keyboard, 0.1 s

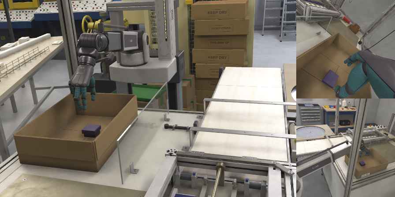R -258 457 1180, 0 100 0, -31 0 -95, 73, tips 15 4 122, 24 91 122, 7 91 123, -8 32 79, -18 32 71. Camera 574, -3 36 93, 100 7 0

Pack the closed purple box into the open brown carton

> d1 r17 w7
